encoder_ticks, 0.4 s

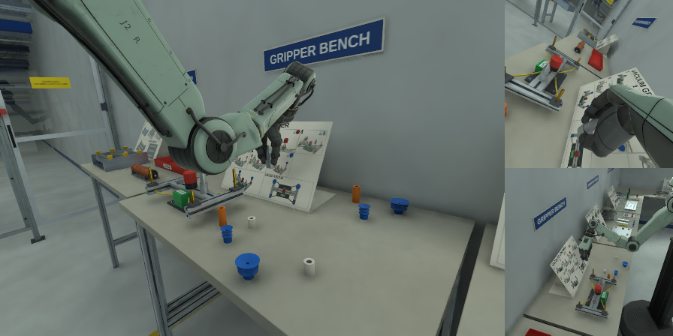R joints 26 26 91 36 -103 -62, 625 -128 1012, 0 -1 -100, 65 76 -1, 17, tips 19 37 148, 31 74 149, 7 73 149, -13 51 68. Torso joints 756. Base. Camera -126 -319 1193, 92 31 -26, 30 -95 -7
2340,2343,3085,2458,874,1338,17,19,37,148,31,74,149,7,73,149,-13,51,68,756,0,0,2048

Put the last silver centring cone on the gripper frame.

2225,2375,3049,2485,840,1284,2,22,59,141,29,62,145,7,64,145,-13,51,68,756,0,0,2048
